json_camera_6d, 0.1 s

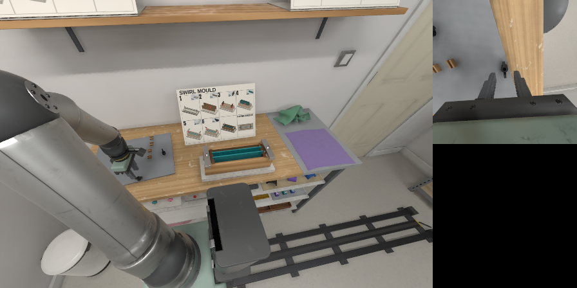R -365 126 684, 0 67 74, 7 74 -67, 34. Base. Head -100 48. Camera 1525, 0 -67 -74
{"arm": {"position": [-0.365, 0.126, 0.684], "rotation": [0.997, -0.055, 0.047, 0.073, 0.740, -0.669], "gripper": 0.034}, "base": [0.000, 0.000, 0.000], "head": [-1.745, 0.838]}

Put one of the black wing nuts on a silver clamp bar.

{"arm": {"position": [-0.366, 0.147, 0.707], "rotation": [0.997, -0.054, 0.052, 0.075, 0.740, -0.668], "gripper": 0.034}, "base": [0.000, 0.000, 0.000], "head": [-1.744, 0.838]}
